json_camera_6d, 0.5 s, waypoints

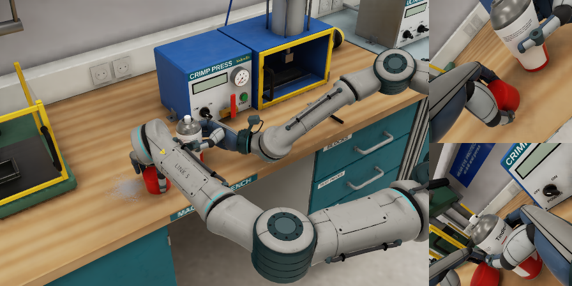R -72 -10 1069, -93 30 -23, -36 -56 75, 54, tips 15 9 123, 21 79 123, 4 77 124, -12 79 120, -28 80 107. L -138 87 1038, 4 79 61, 36 56 -75, 58, tips 15 -11 123, 21 -83 123, 4 -84 123, -12 -78 120, -28 -80 106. Camera 731, -5 -79 -61
{"right": {"position": [-0.072, -0.010, 1.069], "rotation": [-0.094, -0.773, -0.627, -0.361, -0.561, 0.746], "gripper": 0.054, "thumb": [0.015, 0.009, 0.123], "index": [0.021, 0.079, 0.123], "middle": [0.004, 0.077, 0.124], "ring": [-0.012, 0.079, 0.120], "little": [-0.028, 0.080, 0.107]}, "left": {"position": [-0.138, 0.087, 1.038], "rotation": [0.932, -0.252, 0.260, 0.360, 0.558, -0.748], "gripper": 0.058, "thumb": [0.015, -0.011, 0.123], "index": [0.021, -0.083, 0.123], "middle": [0.004, -0.084, 0.123], "ring": [-0.012, -0.078, 0.120], "little": [-0.028, -0.080, 0.106]}}

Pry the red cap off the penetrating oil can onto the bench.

{"right": {"position": [-0.072, -0.010, 1.069], "rotation": [-0.093, -0.776, -0.624, -0.360, -0.558, 0.747], "gripper": 0.039, "thumb": [0.015, 0.049, 0.110], "index": [0.021, 0.057, 0.119], "middle": [0.005, 0.060, 0.119], "ring": [-0.011, 0.071, 0.119], "little": [-0.029, 0.076, 0.108]}, "left": {"position": [-0.138, 0.098, 1.047], "rotation": [0.932, -0.252, 0.260, 0.360, 0.558, -0.748], "gripper": 0.043, "thumb": [0.017, -0.049, 0.111], "index": [0.020, -0.060, 0.121], "middle": [0.005, -0.069, 0.120], "ring": [-0.012, -0.075, 0.120], "little": [-0.028, -0.080, 0.106]}}
